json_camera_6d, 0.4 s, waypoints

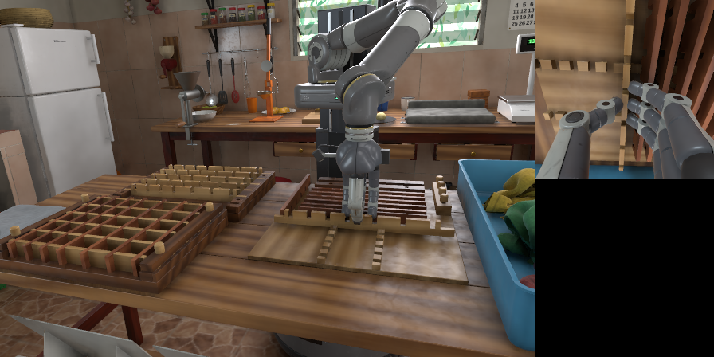R 210 79 899, 6 95 31, 33 -31 89, 4, tips 0 -15 175, 30 13 178, 0 13 177, -30 13 177. Base. Camera 418, -6 -95 -30
{"arm": {"position": [0.210, 0.079, 0.899], "rotation": [-0.944, -0.047, 0.328, 0.326, -0.313, 0.892], "gripper": 0.004, "thumb": [0.000, -0.015, 0.175], "index": [0.030, 0.013, 0.178], "middle": [0.000, 0.013, 0.177], "ring": [-0.030, 0.013, 0.177]}, "base": [0.000, 0.000, 0.000]}

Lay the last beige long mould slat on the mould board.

{"arm": {"position": [0.195, 0.018, 0.884], "rotation": [-0.943, -0.047, 0.328, 0.326, -0.308, 0.894], "gripper": 0.000, "thumb": [0.000, 0.006, 0.164], "index": [0.030, 0.001, 0.173], "middle": [0.000, 0.002, 0.173], "ring": [-0.030, 0.002, 0.173]}, "base": [0.000, 0.000, 0.000]}
